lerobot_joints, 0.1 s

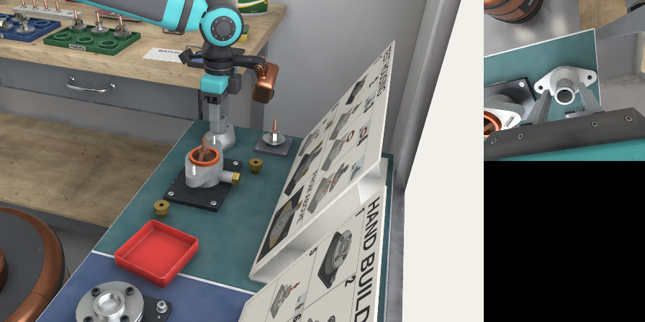R joints -41 9 100 0 71 28, 573 439 54, 0 0 -100, -21 98 0, 50. Camera 1038 -321 569, -39 72 -57, 87 49 3
{"j1.pos": -40.6, "j2.pos": 9.2, "j3.pos": 100.2, "j4.pos": 0.0, "j5.pos": 70.6, "j6.pos": 28.3, "grip.pos": 46}

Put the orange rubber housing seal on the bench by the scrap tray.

{"j1.pos": -38.5, "j2.pos": 7.6, "j3.pos": 97.3, "j4.pos": 0.0, "j5.pos": 75.1, "j6.pos": 26.2, "grip.pos": 64}
